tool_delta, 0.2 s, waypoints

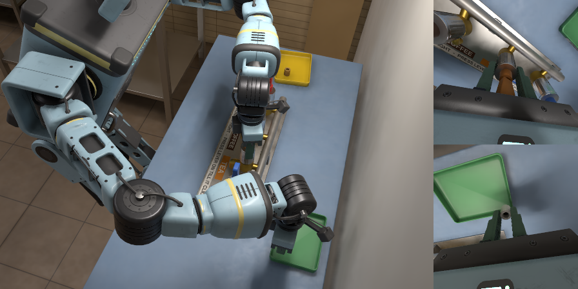R 162 957 478, 0 100 0, -32 0 -95, 19. L 88 909 734, 0 100 0, 8 0 -100, 38. Base. Camera 1033, 0 77 63, 100 0 0

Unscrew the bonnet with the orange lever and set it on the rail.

R500500501500500500490 L501500501501499401491 B499500500
